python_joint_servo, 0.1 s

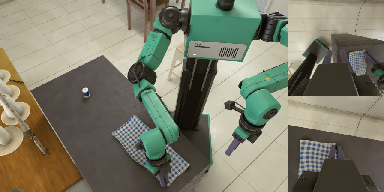R joints 54 26 -47 70 57 -82 -21, 608 -168 15, 21 24 -95, 76 -65 0, 6. L joints 112 28 -110 100 104 -70 116, 509 50 135, 11 -9 -99, 75 -65 14, 29. Torso joints 856. Camera 888 -207 872, -61 -7 -79, -12 99 0
right.servo_j([0.941, 0.451, -0.818, 1.226, 1.000, -1.433, -0.360])
right.gripper.move(0.006)
left.servo_j([1.953, 0.496, -1.928, 1.737, 1.815, -1.229, 2.019])
left.gripper.move(0.029)
torso.move(0.856)

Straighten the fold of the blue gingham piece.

right.servo_j([0.924, 0.456, -0.819, 1.251, 0.995, -1.433, -0.345])
right.gripper.move(0.001)
left.servo_j([1.953, 0.494, -1.928, 1.733, 1.816, -1.229, 2.017])
